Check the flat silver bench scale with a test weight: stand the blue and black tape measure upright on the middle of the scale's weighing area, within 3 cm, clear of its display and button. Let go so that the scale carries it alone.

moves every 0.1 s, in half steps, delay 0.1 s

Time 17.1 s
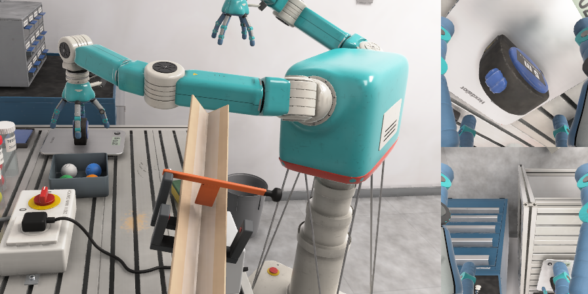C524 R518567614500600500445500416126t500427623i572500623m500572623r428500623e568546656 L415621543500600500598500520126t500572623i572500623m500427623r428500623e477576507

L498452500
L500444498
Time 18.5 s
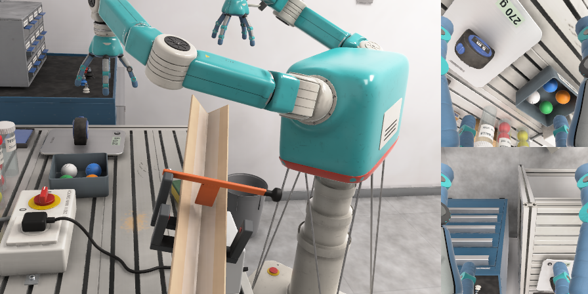C524 R518567614500600500445500416126t500427623i572500623m500572623r428500623e568545656 L439588537500600499598501520126t500573623i573500623m500427623r427500623e483557484

L569500482
L563498485
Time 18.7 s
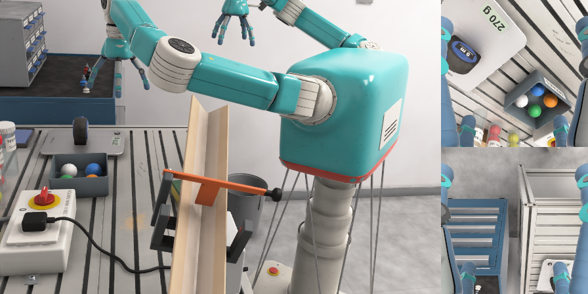C524 R518567614500600500445500416126t500427623i572500623m500572623r428500623e568545656 L447588535500600500598500520126t500573623i573500623m500427623r427500623e485557478

L558496486
L552496485
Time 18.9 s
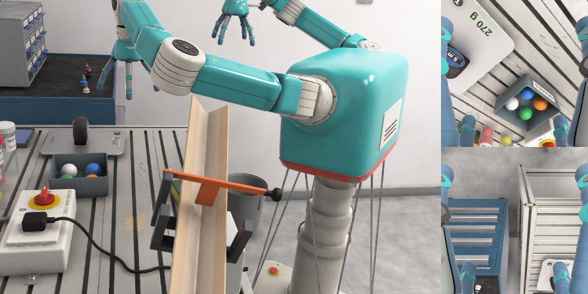C524 R518567614500600500445500416126t500427623i572500623m500572623r428500623e568545656 L453588534500600500598500520126t500573623i573500623m500427623r427500623e487557474

L544498485
L538498488
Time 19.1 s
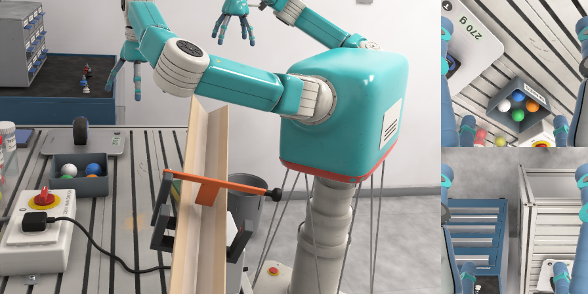C524 R518567614500600500445500416126t500427623i572500623m500572623r428500623e568545656 L458588532500600500598500520126t500573623i573500623m500427623r427500623e489556470

L531498490
L522496495
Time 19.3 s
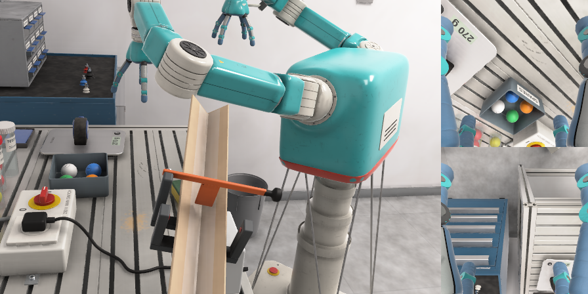C524 R518567614500600500445500416126t500427623i572500623m500572623r428500623e568545656 L462589531500600500598500520126t500573623i573500623m500427623r427500623e491556468

L513496497
L509496498
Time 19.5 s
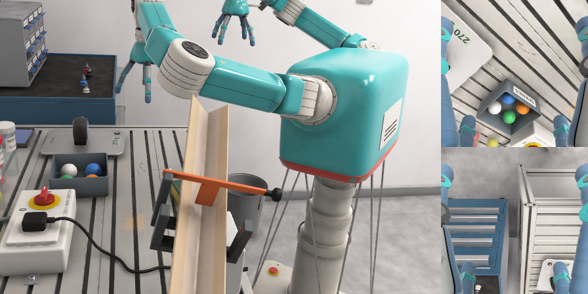C524 R518567614500600500445500416126t500427623i572500623m500572623r428500623e568545656 L463588531500600500598500520126t500573623i573500623m500427623r427500623e491556468

hold
hold
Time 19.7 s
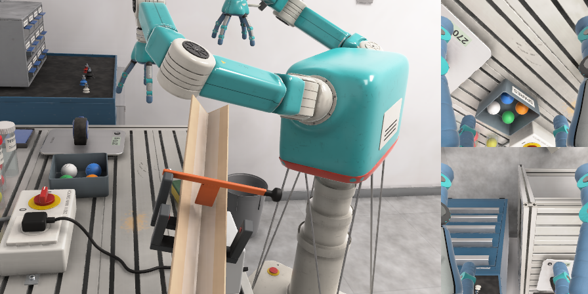C524 R518567614500600500445500416126t500427623i572500623m500572623r428500623e568545656 L463588531500600500598500520126t500573623i573500623m500427623r427500623e491556467

hold
hold
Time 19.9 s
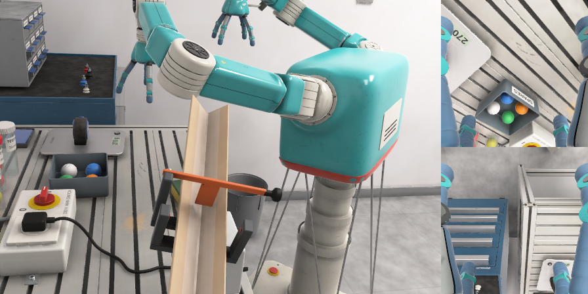C524 R518567614500600500445500416126t500427623i572500623m500572623r428500623e568545656 L463588531500600500598500520126t500573623i573500623m500427623r427500623e491556467

hold
hold
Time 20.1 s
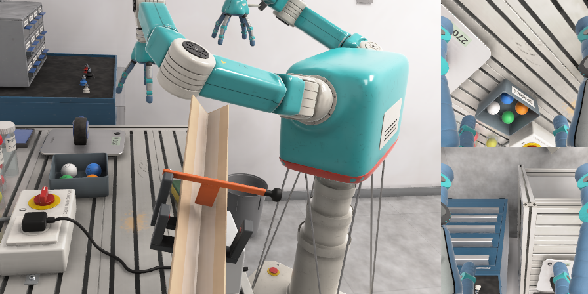C524 R518567614500600500445500416126t500427623i572500623m500572623r428500623e568545656 L463588531500600500598500520126t500573623i573500623m500427623r427500623e491556467

hold
hold
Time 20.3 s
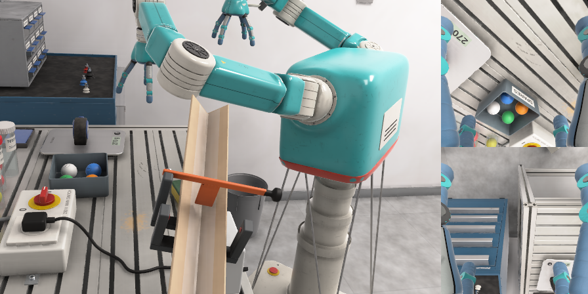C524 R518567614500600500445500416126t500427623i572500623m500572623r428500623e568545656 L463588531500600500598500520126t500573623i573500623m500427623r427500623e491556467

done
